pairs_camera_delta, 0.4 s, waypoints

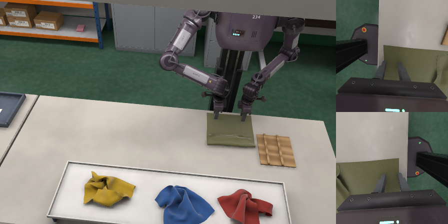R 278 15 1826, -3 69 72, 8 -72 69, 33. L 432 27 1821, -3 69 72, -8 71 -70, 33. Base. Camera 2130, 3 -69 -72

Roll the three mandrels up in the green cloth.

R: position x=+0 y=+1 z=+1 grip=-5 | L: position x=+0 y=+1 z=+1 rotation rx=-0.2 ry=+0.0 rz=+0.0 grip=-4
